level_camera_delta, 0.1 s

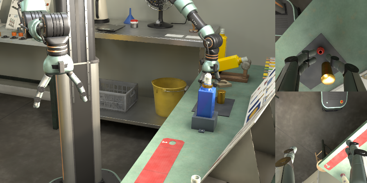R -237 436 1086, 0 100 0, 91 0 42, 126, tips 0 -75 146, 12 74 147, -12 74 147. L 356 630 1732, 0 100 0, 91 0 42, 24, tips 0 21 145, 12 -20 146, -12 -20 147. Base. Camera 690, 0 35 94, 100 -1 0

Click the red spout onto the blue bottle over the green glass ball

R500500500 L500500500500500500499t500500500i500501500m500501500 B500500500
